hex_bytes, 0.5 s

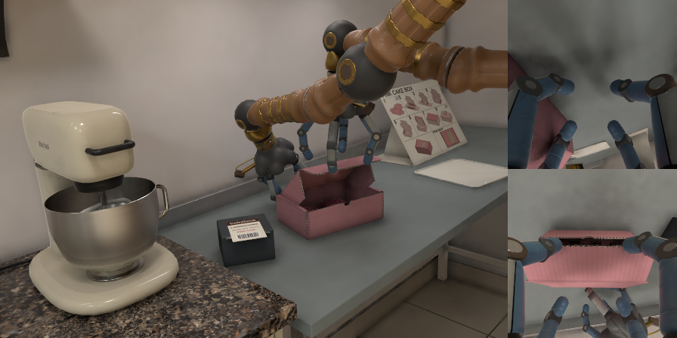R 185 296 1098, -4 99 10, -94 -7 32, 124, tips 0 -72 179, 72 0 179, 0 71 179, -71 0 179. L 78 434 1280, 37 87 34, -83 14 54, 80, tips 0 50 179, 49 0 179, 0 -50 179, -49 0 179. Base. Camera 1351, -2 27 96, 100 8 0

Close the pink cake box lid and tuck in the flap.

8247E88C664F64B80E5EE8008017F28008008008008008008008008007FF7FB7FE80080080095F800800800800800800800800800800800800800800800
